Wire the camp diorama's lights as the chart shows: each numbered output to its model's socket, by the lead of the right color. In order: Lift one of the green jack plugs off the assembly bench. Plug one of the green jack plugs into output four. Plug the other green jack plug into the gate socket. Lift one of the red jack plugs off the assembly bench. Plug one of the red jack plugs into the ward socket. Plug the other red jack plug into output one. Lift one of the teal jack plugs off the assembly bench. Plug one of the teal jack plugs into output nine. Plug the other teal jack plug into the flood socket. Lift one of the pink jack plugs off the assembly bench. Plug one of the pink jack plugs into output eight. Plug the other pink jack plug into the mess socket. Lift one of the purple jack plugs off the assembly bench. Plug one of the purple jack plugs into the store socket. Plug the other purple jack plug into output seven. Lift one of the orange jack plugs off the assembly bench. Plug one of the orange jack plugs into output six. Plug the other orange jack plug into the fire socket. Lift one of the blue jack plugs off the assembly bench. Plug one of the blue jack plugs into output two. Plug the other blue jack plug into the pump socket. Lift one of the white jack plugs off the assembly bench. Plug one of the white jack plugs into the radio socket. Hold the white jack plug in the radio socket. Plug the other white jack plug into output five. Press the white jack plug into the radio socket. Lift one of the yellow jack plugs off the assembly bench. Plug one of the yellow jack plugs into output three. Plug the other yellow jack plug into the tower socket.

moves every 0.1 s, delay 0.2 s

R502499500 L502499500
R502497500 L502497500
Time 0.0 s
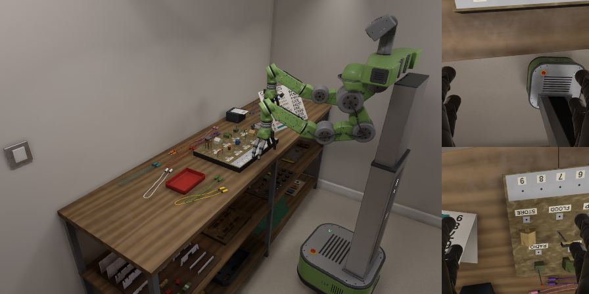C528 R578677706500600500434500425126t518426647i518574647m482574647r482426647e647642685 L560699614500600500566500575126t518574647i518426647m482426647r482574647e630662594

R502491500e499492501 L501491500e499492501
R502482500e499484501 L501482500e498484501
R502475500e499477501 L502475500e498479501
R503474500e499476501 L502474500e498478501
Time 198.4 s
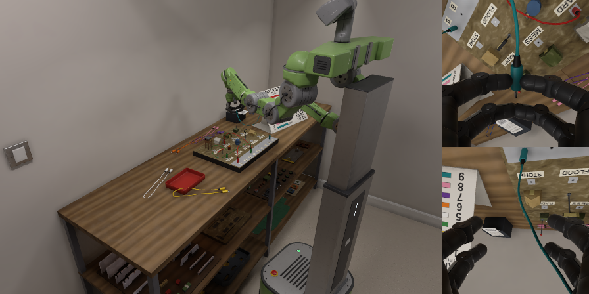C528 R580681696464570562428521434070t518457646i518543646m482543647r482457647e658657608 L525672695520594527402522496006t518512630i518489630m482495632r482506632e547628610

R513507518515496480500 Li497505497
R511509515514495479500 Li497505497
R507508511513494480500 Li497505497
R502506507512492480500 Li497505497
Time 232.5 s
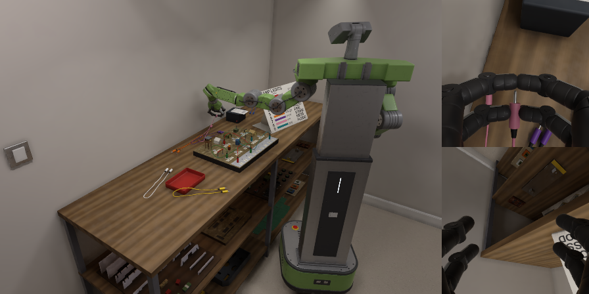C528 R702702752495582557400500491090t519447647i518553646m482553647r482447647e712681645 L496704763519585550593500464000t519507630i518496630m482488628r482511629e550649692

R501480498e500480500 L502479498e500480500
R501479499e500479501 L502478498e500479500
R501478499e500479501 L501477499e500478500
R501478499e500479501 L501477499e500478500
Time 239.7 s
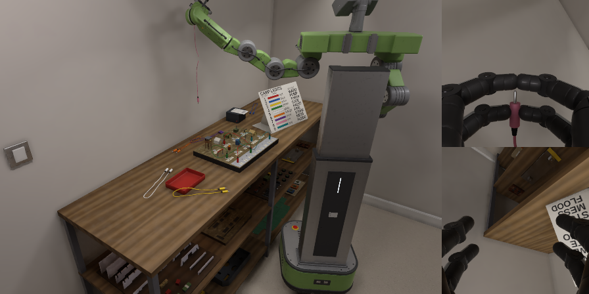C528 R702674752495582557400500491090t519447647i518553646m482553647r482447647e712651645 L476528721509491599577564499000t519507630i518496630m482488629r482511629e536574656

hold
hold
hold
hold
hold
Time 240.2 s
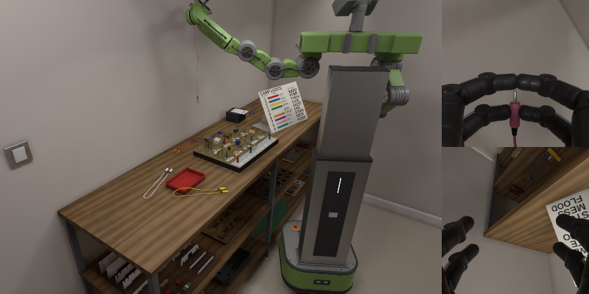C528 R702674752495582557400500491090t519447647i518553646m482553647r482447647e712651645 L476528721509491599577564499000t519507630i518496630m482488629r482511629e536574656

R484497505500499500500t500504500i500497500m500499500r500502500 L519487507503503504500
R467494511499498500500t500510500i500492500m500493500r500507500 L536476516505506507500
R461492514t500513500i500488500m500489500r500512500 L544474522506507508500
R462490514t500509500i500488500m500489500r500512500 L544477523506507508500
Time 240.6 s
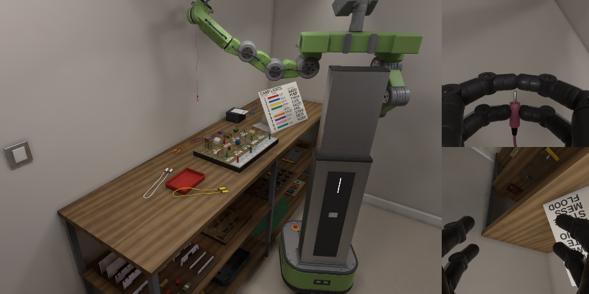C528 R697673753494582557401500490087t519449647i518552646m482553647r482448647e712651646 L480525723512489599574567498000t519507630i518496630m482488629r482511629e536575657

R462487512500499501500t500505500i500495500m500490500r500505500 L546481522506507507500
R465486508501499501500t500502500i500495500m500495500r500505500 L547485520505508507500
R479490503t500496500i500495500m500495500r500505500 L548488519505508506500
R493495500t500501500i500490499m500490499r500511499 L549489518505509505500
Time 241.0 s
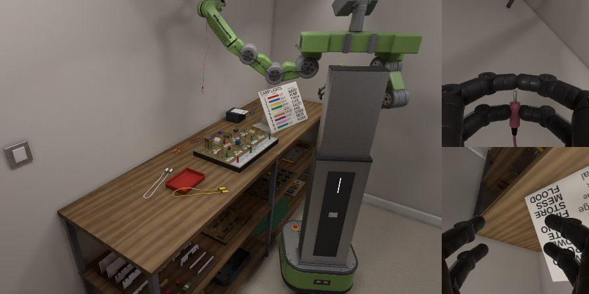C528 R680669759494582556401500489064t519460647i518541646m482541647r482459647e709648656 L499516734523483596567575497000t519507630i518496630m482488629r482511629e539580664

Ri500499500m500498500r500501500 L550492517505509505500
R502500499500499500500t500507499i500495499m500495499r500505499 L552494517505508505500
Rt500502500i500504501m500504500r500496500 L552497518504508504500
L550499517504508504500
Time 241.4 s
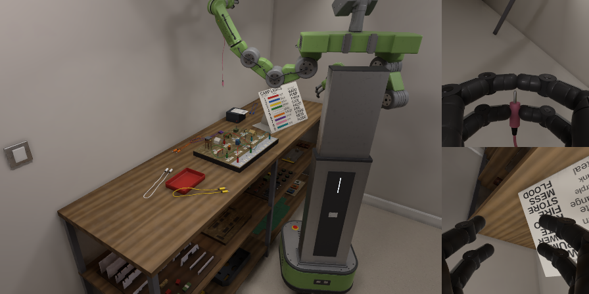C528 R676667760493582557401500489058t519461647i518535646m482534647r482465646e707647659 L520512742536479591560580495000t519507630i518496630m482488629r482511629e542586672

L550500516504508503500
Ri500502500 L550502514504508503500
R501499498 L550503513504508502500
L551503513504508502500
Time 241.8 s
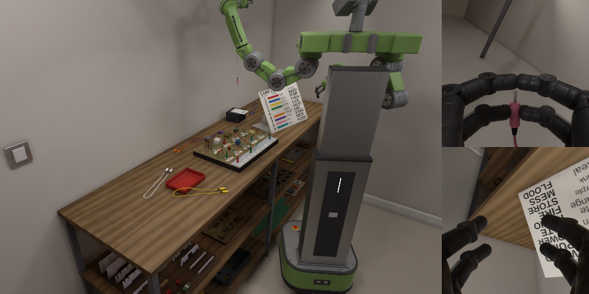C528 R676667760493582557401500488059t519462647i518537647m482537646r482463646e707647659 L542512751546475585556583494000t519507630i518496630m482488629r482511629e548593681

L552504512504508501500
L553505512505508501500
L553507511505508501500
L552507509504508500500
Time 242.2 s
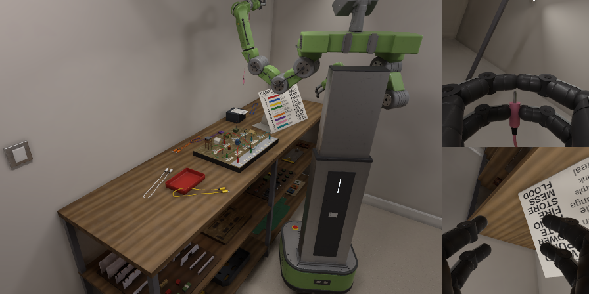C528 R676667760493582557401500488060t519462647i518538647m482537646r482462646e707647659 L564514757556471578553584493000t519507630i518496630m482488629r482511629e555601689

L552507507503508499500
L552508507503508499500
L552509506504507499500
L552510506504507499500
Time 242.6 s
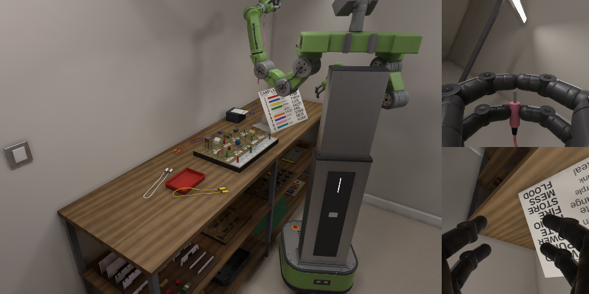C528 R676667760493582557401500488060t519462647i518538647m482537646r482462646e707647659 L587517761564466569553584492000t519507630i518496630m482488629r482511629e565609698

L552510505503508498500
L553511505502508498500
L552512504501507498500
L551513503501507497500
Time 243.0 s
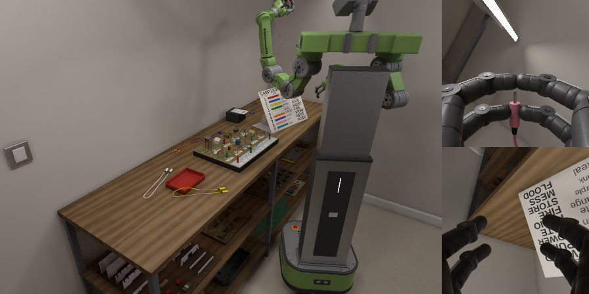C528 R676667760493582557401500488060t519462647i518538647m482537646r482462646e707647659 L609522765570461560555583490000t519507630i518496630m482488629r482511629e578617704

Re499507503 L550515501501506498500e535517500
Re499506503 L550517501500506498500e533517498
L550519501499506499500
L550519501499506499500
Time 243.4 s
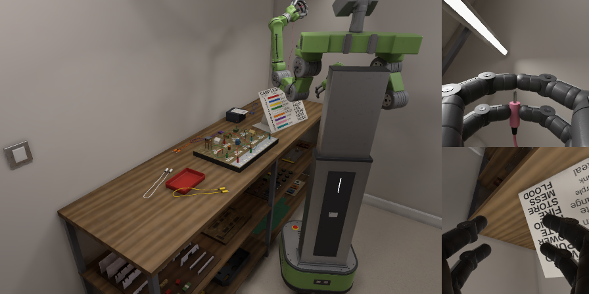C528 R676667760493582557401500488060t519462647i518538647m482537646r482462646e707648659 L631528767574457553557581486000t519507630i518496630m482488629r482511629e593625706

L549521501499506500500
L549523500498506500500
L547524499497506501500
L546526498497505502500
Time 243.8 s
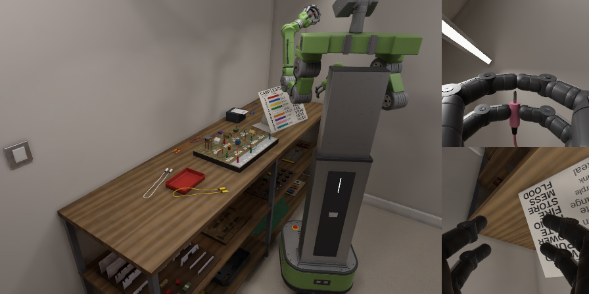C528 R676667760493582557401500488060t519462647i518538647m482537646r482462646e706649660 L652537768577457547557580480000t519507630i518496630m482488629r482511629e606632706

L544526496497505503500
L543528496497505503500
L542530496497505504500
L539529496497505504500
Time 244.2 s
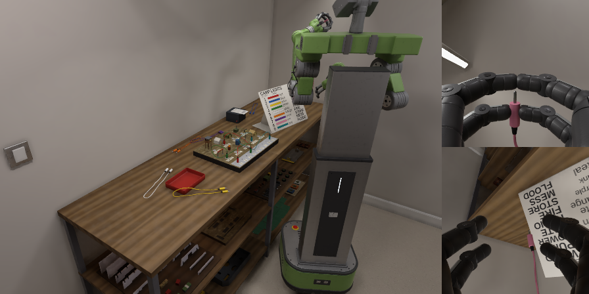C528 R677667760493582557401500488060t519462647i518538647m482537646r482462646e706649660 L670547767581460543554580473000t519507630i518496630m482488629r482511629e617639702

R500499499 L524518496
L508506498
L500499498500501501500
hold
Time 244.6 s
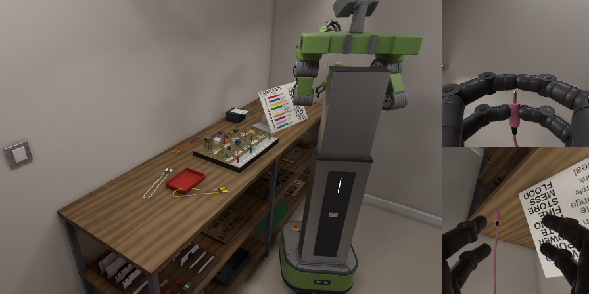C528 R677667760493582557401500488060t519462647i518538647m482537646r482462646e706649660 L686559766585465540548581467000t519507630i518496630m482488629r482511629e623643698

hold
hold
hold
L499499498
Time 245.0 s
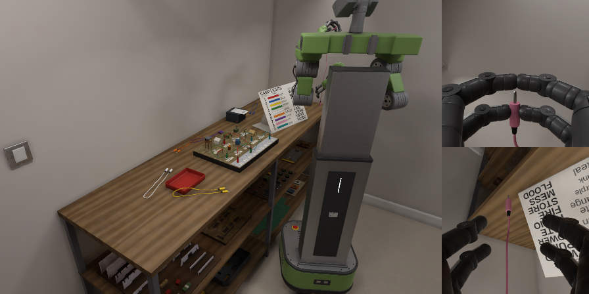C528 R676667760493582557401500488060t519462647i518538647m482537646r482462646e707649660 L685558766586466539548581467000t519507630i518496630m482488629r482511629e623643699

R501500498 L498499498
hold
hold
R500499499
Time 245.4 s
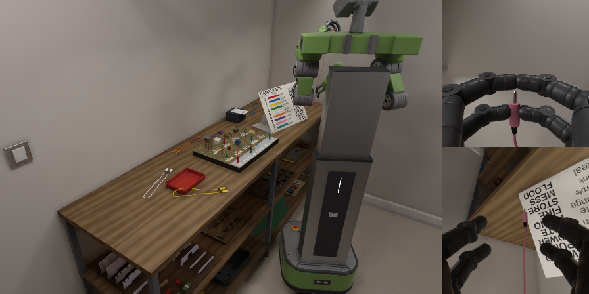C528 R677667760493582557401500488060t519462647i518538647m482537646r482462646e707649660 L685558766586466539548581467000t519507630i518496630m482488629r482511629e623643699

hold
hold
B499500502
B498502510
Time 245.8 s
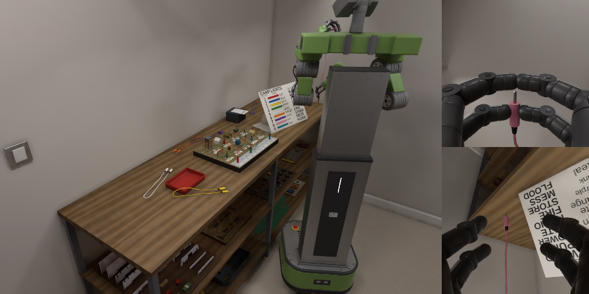C528 R677667760493582557401500488060t519462647i518538647m482537646r482462646e707649660 L685558766586466539548581467000t519507630i518496630m482488629r482511629e623643699

B495504521
B493506531
B490508541
B488510551
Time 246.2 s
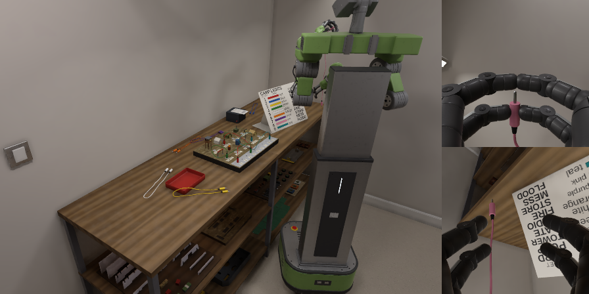C528 R671667759491582556401500484060t519462647i518538647m482537646r482462646e705649660 L679559766584466543549581468000t519507630i518496630m482488629r482511629e620643697

B485512560
B484513566
B482513571
B481514576
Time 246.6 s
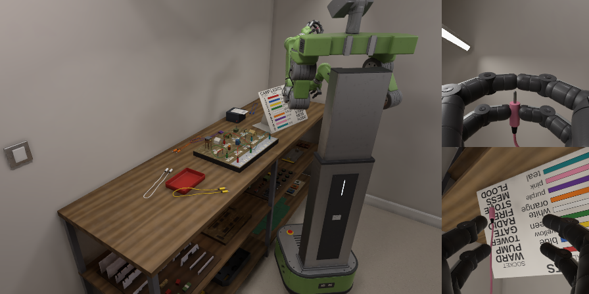C528 R644667753482582554405500468060t519462647i518538647m482537646r482462646e696649661 L651558762576466556553581477000t519507630i518496630m482488629r482511629e606643685

B480514579
B480515580
R501499499 B480515580
B481514577
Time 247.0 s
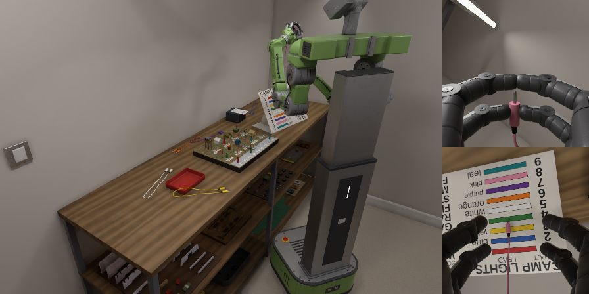C528 R610667738470582549415500447060t519462647i518538647m482537646r482462646e681649660 L615558748561466571557581490000t519507630i518496630m482488629r482511629e589643663

B482513574
B484513569
B485512562
B487510554
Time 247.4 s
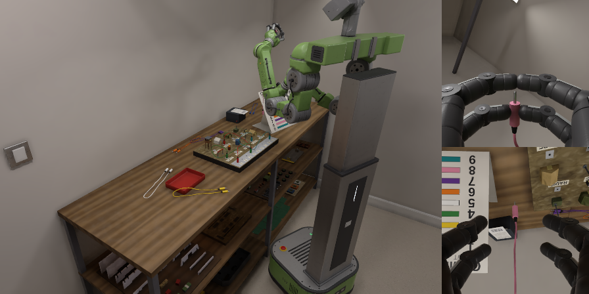C528 R580667716460582541429500429060t519462647i518538647m482537646r482462646e667649656 L582558726543466583558581503000t519507630i518496630m482488629r482511629e577643638

B489509546
B491507536
B494505525
B497503515
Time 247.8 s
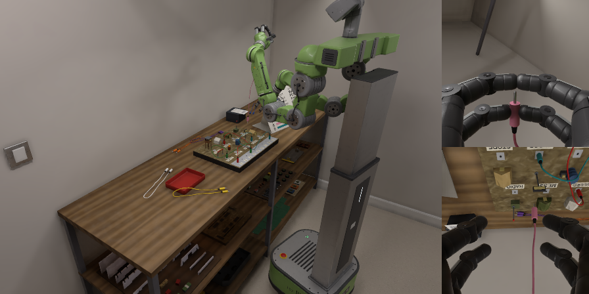C528 R563667697454582534441500419060t519462647i518538647m482538646r482462646e657649651 L564558707530466589557581512000t519507630i518496630m482488629r482511629e571643618

hold
hold
hold
hold
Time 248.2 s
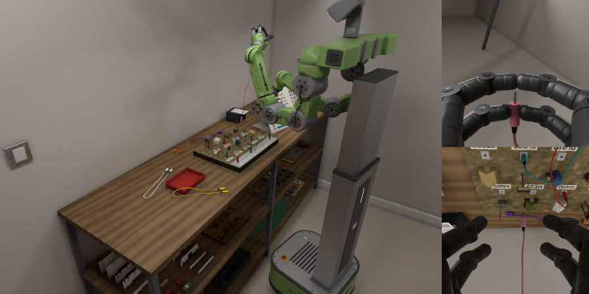C528 R559667692453582532444500417060t519462647i518538647m482538646r482462646e655649649 L559558702527466590556581514000t519507630i518496630m482488629r482511629e570643611

hold
hold
hold
hold
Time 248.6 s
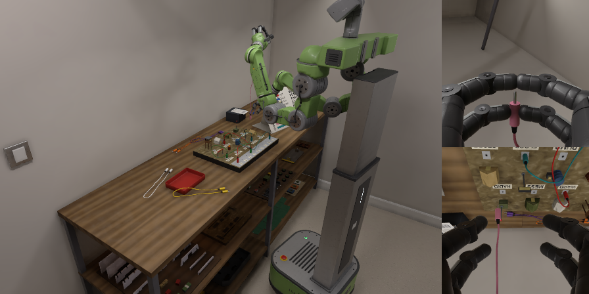C528 R560667692453582532444500417060t519462647i518538647m482538646r482462646e655649649 L560558703527466590556581514000t519507630i518496630m482488629r482511629e570643612

L501500500
hold
hold
hold
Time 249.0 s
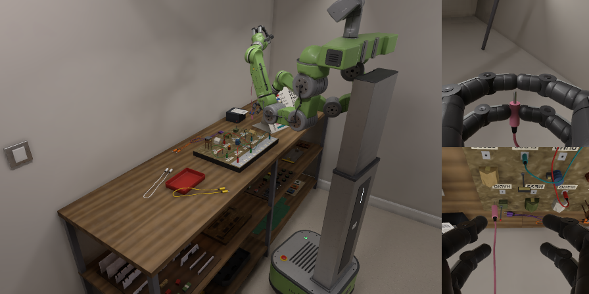C528 R560667692453582532444500417060t519462647i518538647m482538646r482462646e655649649 L560558703527466590556581514000t519507630i518496630m482488629r482511629e570643611

hold
hold
hold
hold
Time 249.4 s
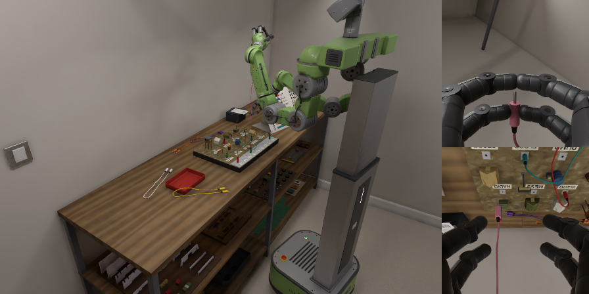C528 R560667692453582532444500417060t519462647i518538647m482538646r482462646e655649649 L560558702527466590556581514000t519507630i518496630m482488629r482511629e570643611

hold
hold
hold
hold
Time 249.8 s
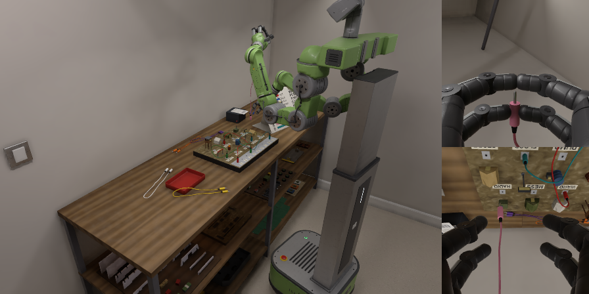C528 R560667692453582532444500417060t519462647i518538647m482538646r482462646e655649649 L560558703527466590556581514000t519507630i518496630m482488629r482511629e570643611

hold
L501499499
hold
hold
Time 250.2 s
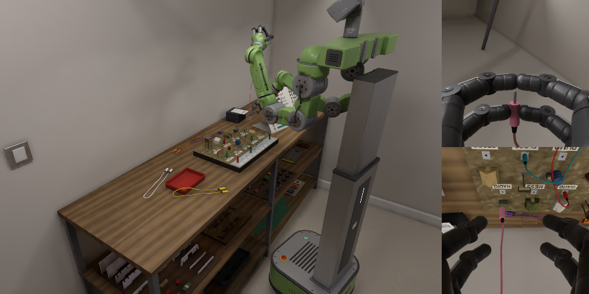C528 R560667692453582532444500417060t519462647i518538647m482538646r482462646e655649649 L560558703527466590556581514000t519507630i518496630m482488629r482511629e570643611

hold
hold
hold
hold
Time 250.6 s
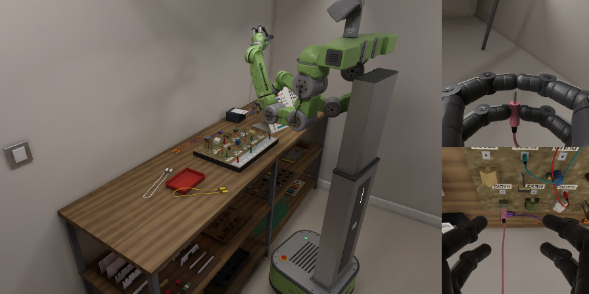C528 R560667692453582532444500417060t519462647i518538647m482538646r482462646e655649649 L560558703527466590556581514000t519507630i518496630m482488629r482511629e570643612

hold
hold
hold
hold
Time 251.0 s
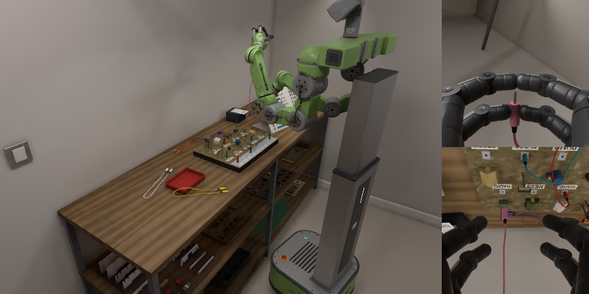C528 R560667692453582532444500417060t519462647i518538647m482538646r482462646e655649649 L560558703527466590556581514000t519507630i518496630m482488629r482511629e570643612

hold
hold
hold
hold
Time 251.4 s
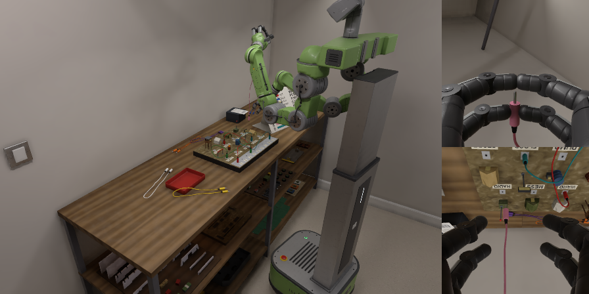C528 R560667692453582532444500417060t519462647i518538647m482538646r482462646e655649649 L560558703527466590556581514000t519507630i518496630m482488629r482511629e570643612

hold
hold
hold
hold
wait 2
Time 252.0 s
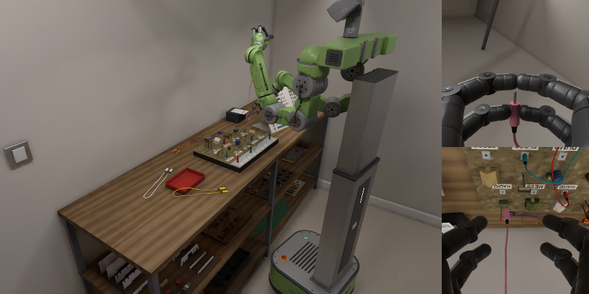C528 R560667692453582532444500417060t519462647i518538647m482538646r482462646e655649649 L560558703527466590556581514000t519507630i518496630m482488629r482511629e570643612

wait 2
R494506505501500501500t500503500i500497500m500497500r500503500
R487512512502500501500t500509500i500492500m500492500r500508500
R484515515502500502500t500512500i500488500m500488500r500512500
R483516515503500502500t500512500i500488500m500488500r500512500
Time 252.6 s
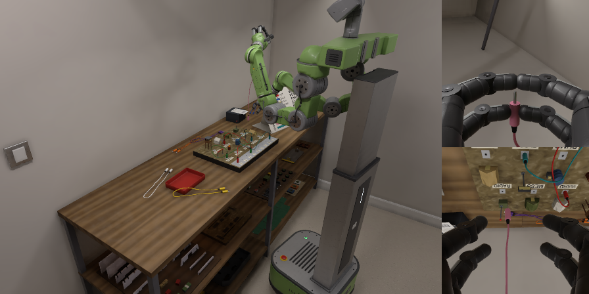C528 R559668693452582533444500417059t519462647i518538647m482537646r482463646e654649649 L560558702527466590556581514000t519507630i518496630m482488629r482511629e570643612

R484516515503500502500t500502500i500497500m500498500r500502500
R485515514503500502500t500506498i500492498m500493498r500507498
R485515514503500502500t500503500i500496500m500496500r500503500
R486514513502500502500t500504499i500496499m500496499
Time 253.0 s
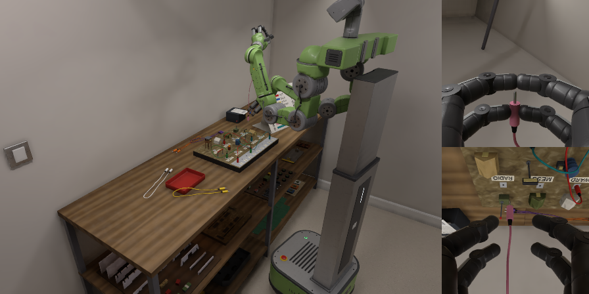C528 R551675700451580535444502417035t519475647i518526647m482526646r482474646e649651652 L560558703527466590556581514000t519507630i518496630m482488629r482511629e570643612

R491509508t500505499i500493498m500493499r500507499
R497503502501500501500t500499500i500501500m500501500r500499500
Rt500502500i500496500m500497500r500503499
Rt500498501i500503501m500502501r500498501
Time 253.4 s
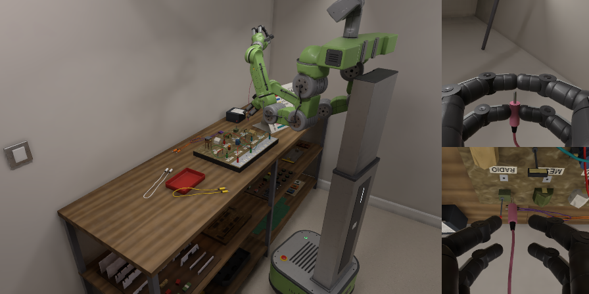C528 R545680705449578537444503417026t519479646i518521646m482521645r482478646e645653654 L560558703527466590556581514000t519507630i518496630m482488629r482511629e570643611

Ri500501501m500501501
hold
R501499500
hold
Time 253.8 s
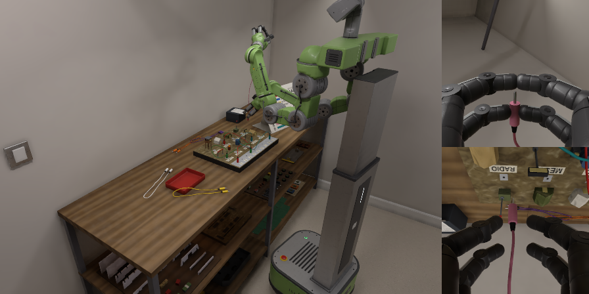C528 R545680705449577538444503417026t519479646i518521646m482521646r482478646e646653654 L560558702527466590556581514000t519507630i518496630m482488629r482511629e570643611

hold
hold
hold
hold
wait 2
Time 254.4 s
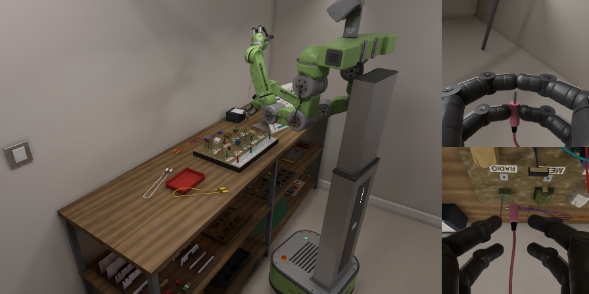C528 R545680705449577538444503417027t519478646i518522647m482521646r482478646e646653654 L560558703527466590556581514000t519507630i518496630m482488629r482511629e570643611

hold
R498500501
R495500503
R494500505
R495500504
R498500502
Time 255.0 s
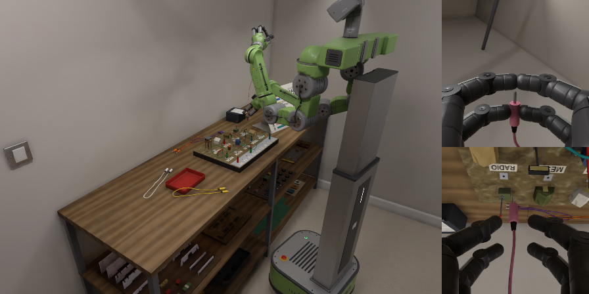C528 R544680706449577538444503417027t519478646i518522647m482521646r482478646e644653654 L560558703527466590556581514000t519507630i518496630m482488629r482511629e570643611

hold
hold
hold
hold
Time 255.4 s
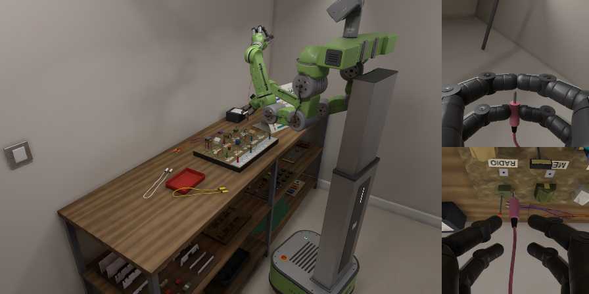C528 R542681708449577538444503417027t519478646i518522647m482521646r482478646e643652655 L560558703527466590556581514000t519507630i518496630m482488629r482511629e570643611

hold
hold
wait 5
Rt500504500i500495500m500496500r500504500
R500498499
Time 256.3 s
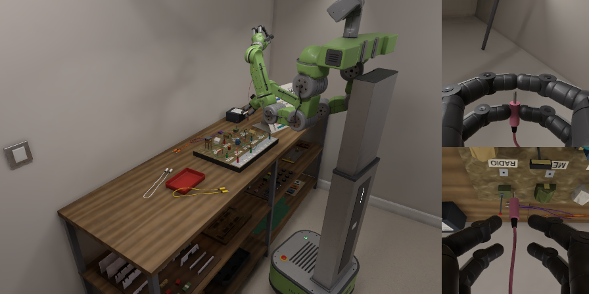C528 R542681708449577538444503417027t519478646i518522647m482521646r482478646e643652655 L560558703527466590556581514000t519507630i518496630m482488629r482511629e570643611

Rt500504500i500495500m500495500r500504500
Rt500504500i500495500m500495500r500504500
Rt500504500i500495500m500495500r500504500
Rt500504500i500495500m500495500r500504500
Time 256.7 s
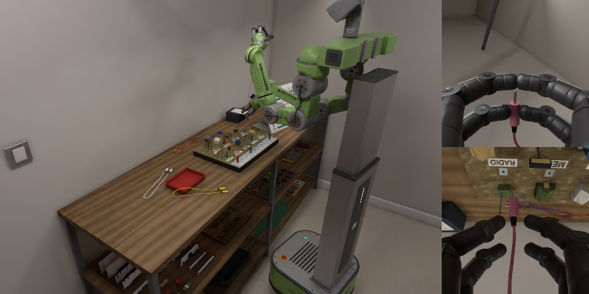C528 R542680708449577538444503417018t519482646i518517647m482517646r482482646e643652655 L560558703527466590556581514000t519507630i518496630m482488629r482511629e570643611

Rt500504500i500495500m500495500r500504500
Rt500504500i500495500m500495500r500504500
Rt500504500i500495500m500495500r500504500
Rt500504500i500495500m500495500r500504500
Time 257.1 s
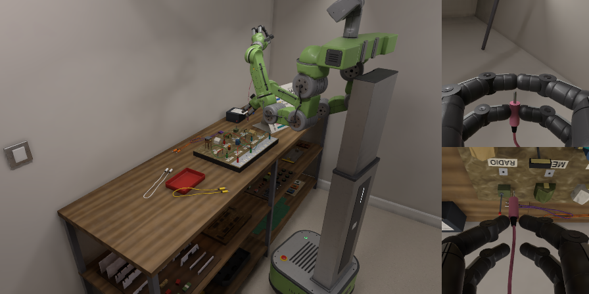C528 R542680707449577538444503417008t519488646i518511647m482512647r482486646e643652655 L560558703527466590556581514000t519507630i518496630m482488629r482511629e570643611

Rt500499500i500499500m500495500r500504500
Ri500500499m500496500r500505500
Rr500505500
Rr500505500
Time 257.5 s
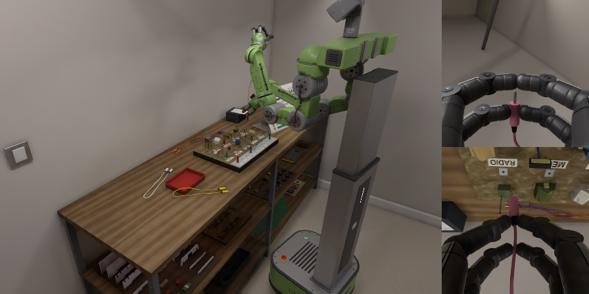C528 R542680708449577538444503417005t519489647i518509648m482506647r482490646e643652655 L560558703527466590556581514000t519507630i518496630m482488629r482511629e570643611

Rt500504499i500494498m500495498r500504498
Rt500507497i500489496m500490495r500508495
Rt500510496i500485494m500485493r500512493
Rm500486493
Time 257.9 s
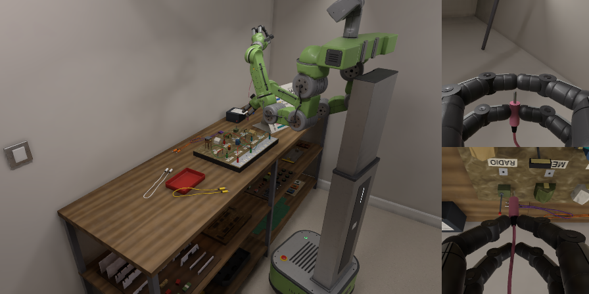C528 R542680708449577538444503417004t519489646i518509646m482506647r482493647e643652655 L560558703527466590556581514000t519507630i518496630m482488629r482511629e570643611

hold
L501501499m500509495
R508501495501499500500 L497516498500498506500
R516503488502498500500 L492536497501495513500
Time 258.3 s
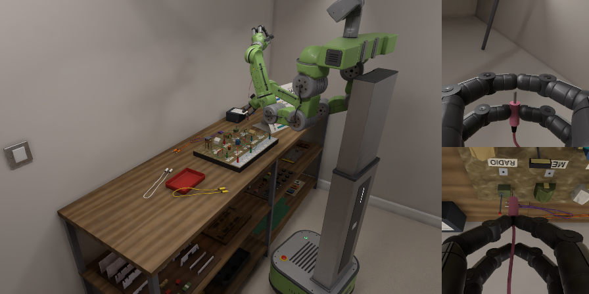C528 R542680708449577538444503417001t519489646i518507646m482504646r482493646e643652655 L560558703527466590556581514000t519507630i518496630m482488629r482511629e570643611

R520503484503499501500 L489547497502494516500
R521500484503501501500 L488549497502493517500
R522497485502503501500 L487550497501493518500
R521497486500504501500 L487550498501493518500
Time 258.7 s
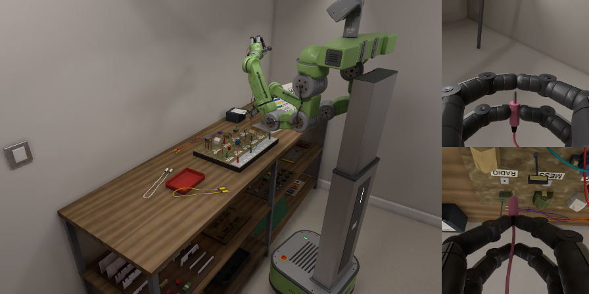C528 R548682703448576539445506417001t519489646i518507646m482504646r482493646e649654652 L556574702526469592540590519000t519507630i518496630m482488629r482512629e572650607

R521499487499505501500 L487549498501493518500
R522501488499507501500 L487550497501492518500
R522505488499507501500 L488550496501492518500
R521508488498507500500 L488549495501492518500
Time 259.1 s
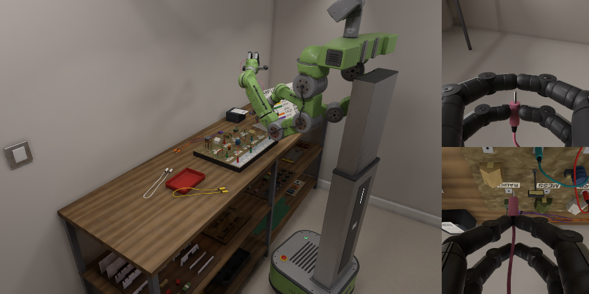C528 R557681697449575543440505420001t519489646i518507646m482504646r482493646e658656648 L550596701523475594512597523000t519507630i518496630m482488629r482512629e576660600

R519512488497506500500 L488548494500492518500
R518515490498505500500 L488548494500492518500
R516518491498504499500 L489549493500491517500
R513520492498503499500 L490550491499491517500
